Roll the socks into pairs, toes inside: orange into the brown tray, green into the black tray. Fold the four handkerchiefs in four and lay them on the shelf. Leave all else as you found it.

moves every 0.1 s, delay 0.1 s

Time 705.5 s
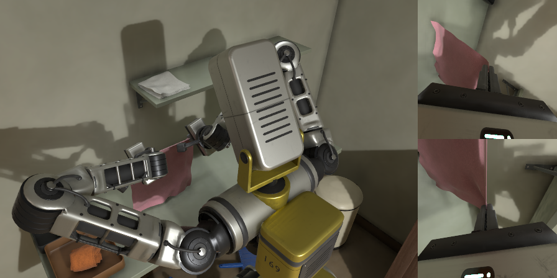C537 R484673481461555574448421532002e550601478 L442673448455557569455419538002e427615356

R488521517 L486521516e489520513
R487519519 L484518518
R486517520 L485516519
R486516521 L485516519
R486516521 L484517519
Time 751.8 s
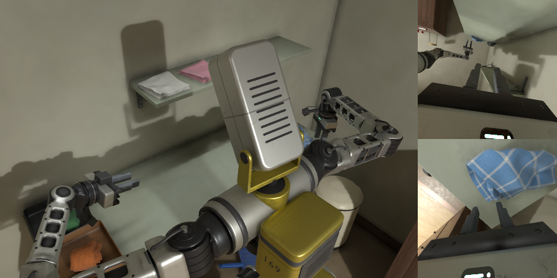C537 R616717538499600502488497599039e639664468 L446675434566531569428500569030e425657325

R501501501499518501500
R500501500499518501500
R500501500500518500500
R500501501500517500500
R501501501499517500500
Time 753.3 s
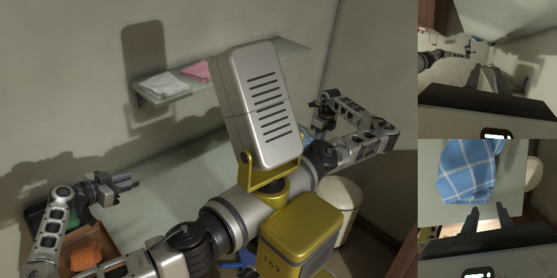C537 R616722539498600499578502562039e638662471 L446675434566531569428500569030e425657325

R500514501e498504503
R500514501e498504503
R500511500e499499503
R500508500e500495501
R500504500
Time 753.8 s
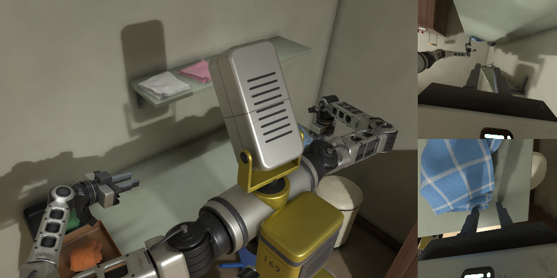C537 R616728539498600499579502562039e637661472 L446675434566531569428500569030e425657325

hold
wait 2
R500501500
hold
R500501500
R500501500500500500493
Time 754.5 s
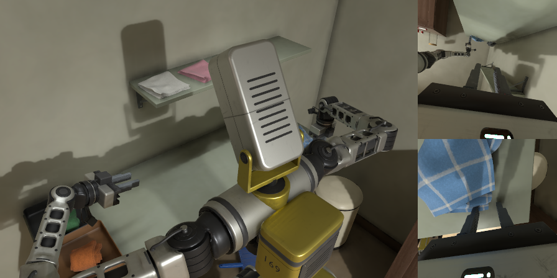C537 R616729539498600499579502562039e637661472 L446675434566531569428500569030e425657325

R499500499
R499500499500500500494
R498500498
R497501498500500500493
R497501498
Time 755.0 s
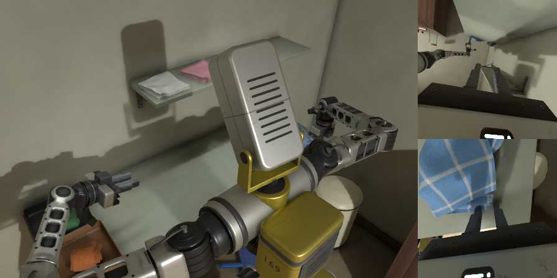C537 R615729538498600499579502562020e638661471 L446675434566531569428500569030e425657325

R498501498500500500493
R498501498
R498501498499500500495
R497502498
R497502498500500500500
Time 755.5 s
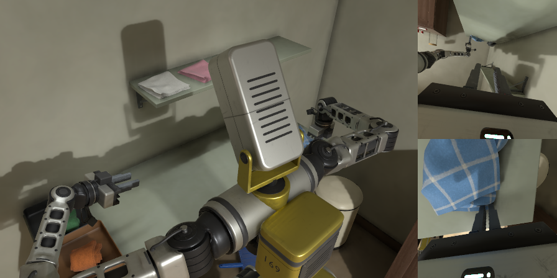C537 R614729538498600499579502562008e638661471 L446675433566531569428500569030e425657325

R497502497
R498502497
hold
R499502499
hold
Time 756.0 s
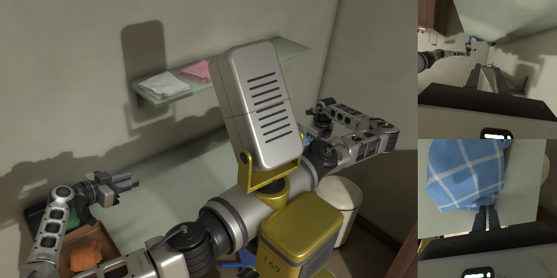C537 R613729537498600499579502562008e638662470 L446675433566531569428500569030e425657325

hold
hold
hold
R499501500499500499508
R499499500499500499518
R500498500500499499500
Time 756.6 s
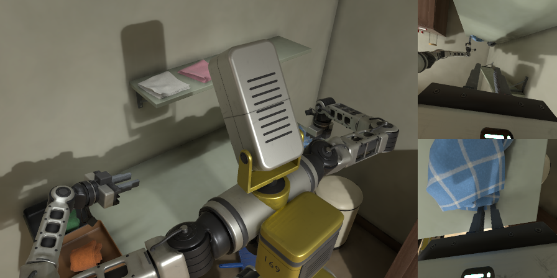C537 R612729537499600498579502562026e638661471 L446675434566531569428500569030e425657325

R500496500501499499512
hold
R501499501
hold
R500501500
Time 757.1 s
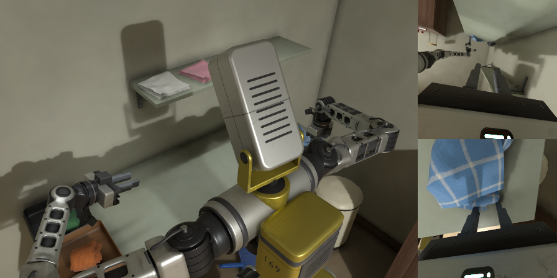C537 R613728537500600499578501562038e638661471 L446675434566531569428500569030e425657325

hold
hold
hold
R498500500
R497500500501501500500
R497501500
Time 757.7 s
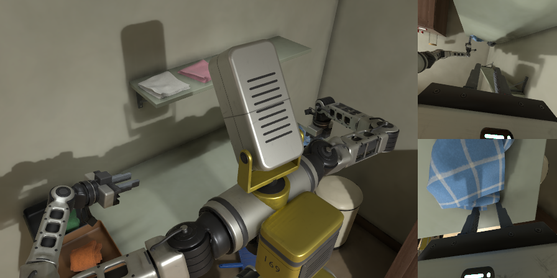C537 R612728537500600500579500562038e638661470 L446675434566531569428500569030e425657325

R498502499
R499502499
hold
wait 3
R500501500
R500502500
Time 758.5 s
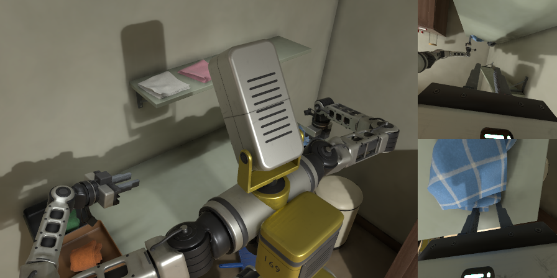C537 R612729536500600500579500562038e638661470 L446675434566531569428500569030e425657325

R500502500
R500503500
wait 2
R500503500500500500494
R499503500
R499502499500500499493
R498502499
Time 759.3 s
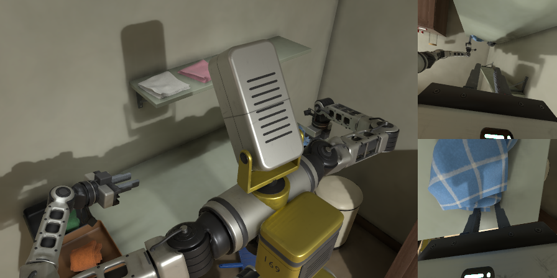C537 R611729536499600500579501562024e638661471 L446675433566531569428500569030e425657325

R498503498500500500494
R498503498
R499502498500500500494
R498502498
R498503498500500500494
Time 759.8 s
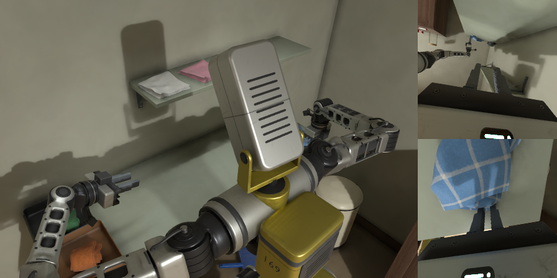C537 R610729536499600500579500562014e638661470 L446675434566531569428500569030e425657325

R498502497
R498503497499500500495
R498503498499500500495
R498503498
hold
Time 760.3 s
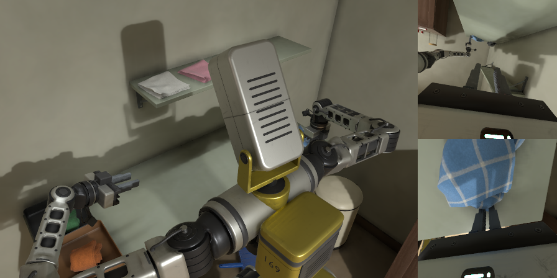C537 R609729535499600500579500562009e639661470 L446675433566531569428500569030e425657325

hold
hold
R500504499
hold
R500503499
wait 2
R500499499
R499494498
R499488499500500499500
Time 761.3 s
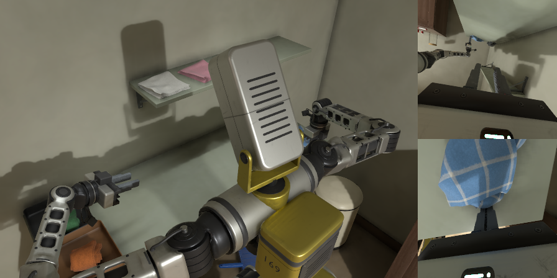C537 R609727534500600500579501562002e639662469 L446675434566531569428500569030e425657325

R498482499
R497480499500500499500
R496481499501500498500
R495481498501500497500
R494482498502500497500
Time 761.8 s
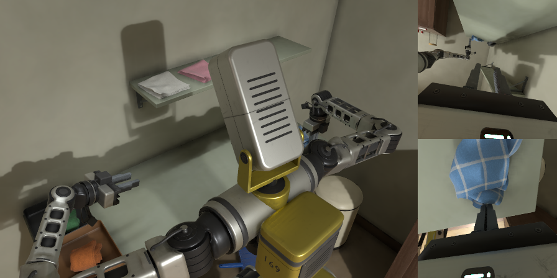C537 R607717533503600501579497562002e639661469 L446675434566531569428500569030e425657325

R492483498503500497500
R492484497502500497500
R493487498502500497500
R495491499502500497500
R497495499
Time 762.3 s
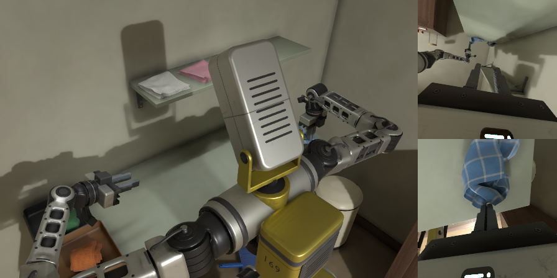C537 R603709532509599506578489561002e639660469 L446675434566531569428500569030e425657325

hold
hold
hold
hold
hold
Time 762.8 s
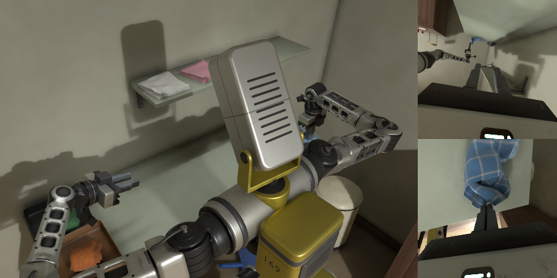C537 R603709532509599506578489561002e639660470 L446675434566531569428500569030e425657325

hold
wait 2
R494496498501500499500e499503501
R487491495503500498500
R480486491505499497500
R475483488506499497500
